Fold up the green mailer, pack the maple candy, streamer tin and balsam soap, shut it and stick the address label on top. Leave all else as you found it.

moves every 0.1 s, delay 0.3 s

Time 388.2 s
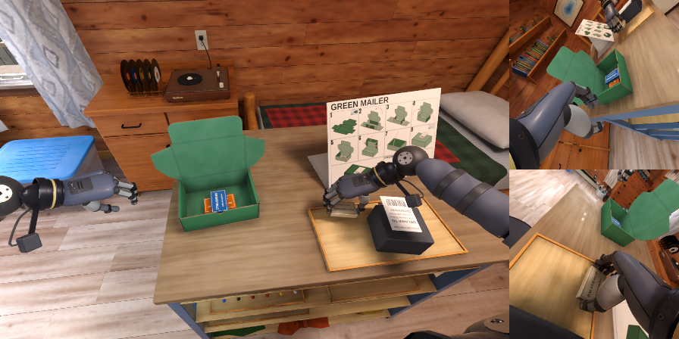C546 R563642345499600500400499507070t516504625i521589626m504589625r487589621l472586609e621585275 L414621333509594532416525452030t515476624i524431625m507431625r490460566l478461559e362570234 E488546

R448495506500495500500
R446499506500495501500
R446500506500496501500
R446500506500496500500
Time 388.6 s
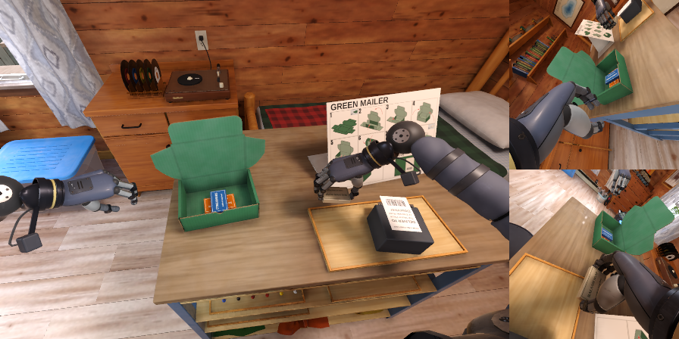C546 R551629346499600500400499503070t515503624i521588626m504589625r487589621l472586609e617587282 L414621333509594532416525452030t515476624i524431625m507431625r490460566l478461559e362570234 E488546

R446500506501496500500
R446500506501496500500
R446500506500495500500e461505525
R446499506500495501500
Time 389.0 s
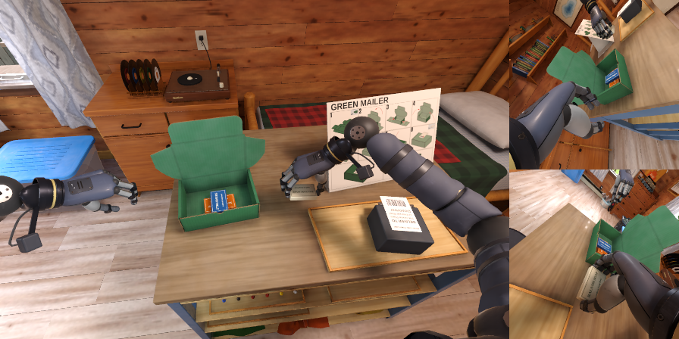C546 R528629349499600499400499496070t515503624i521588626m504589625r487589621l472586609e602595294 L414621333509594532416525452030t515476624i524431625m507431625r490460566l478461559e362570234 E488546

R447499506501496501500
R447500506501496500500
R446500506500496500500
R446500506500496501500
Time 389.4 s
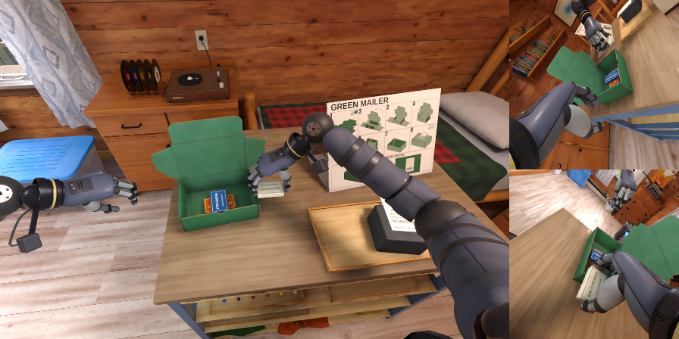C546 R508629351499600499401499490070t515503624i521588626m504589625r487589621l472586609e585598305 L414621333509594532416525452030t515476624i524431625m507431625r490460566l478461559e362570234 E488546

R448502506501496501500
R458515505501496500500
R471530503501497500500
R486533501500498501500
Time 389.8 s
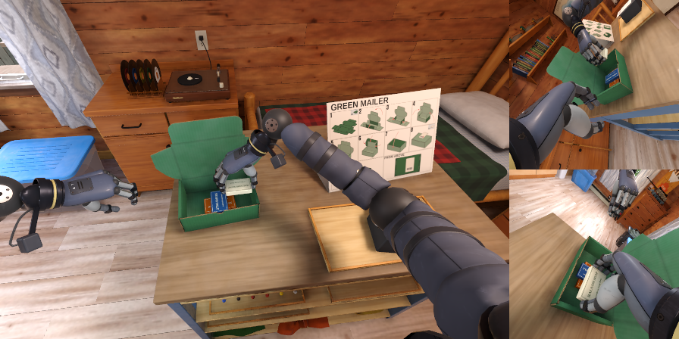C546 R482629354499600499401499483070t515503624i521588626m504589625r487589621l472586609e565598313 L414621333509594532416525452030t515476624i524431625m507431625r490460566l478461559e362570234 E487546

R497529500
R502523500
R502518500501500500500
R500510500
